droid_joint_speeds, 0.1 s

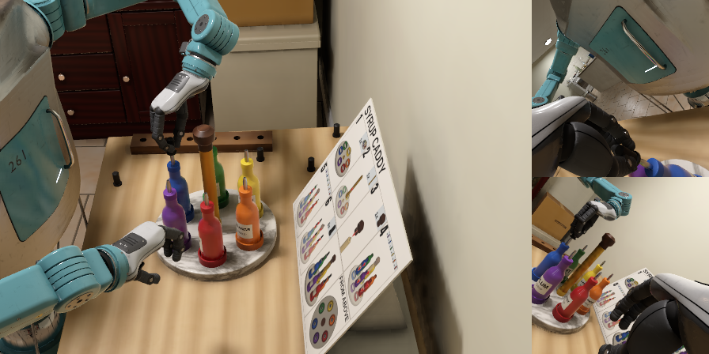R joints 78 71 -85 124 107 -25 -32, 422 -148 193, 16 38 -91, 38 83 41, 30, tips 15 24 124, 24 69 125, 6 69 125. L joints 93 60 -90 118 130 -63 -74, 340 144 208, 0 -21 -98, 49 85 -19, 5, tips 15 -38 124, 25 -57 126, 7 -58 125. Torso joints 325. Base. Camera 789 -874 1026, -20 74 -64, 97 23 -4

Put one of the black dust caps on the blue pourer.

[0.00, 0.00, 0.00, 0.00, 0.00, 0.00, 0.00, 0.69, 0.000, 0.000, 0.000, 0.000, 0.000, 0.000, 0.000, 0.000, 0.000, -0.03, -0.02, -0.01, -0.02, -0.02, 0.02, -0.01, 1.00, 0.000, 0.000, 0.000, 0.000, 0.000, 0.000, 0.000, 0.000, 0.000, 0.000, 0.000, 0.000, 0.00]
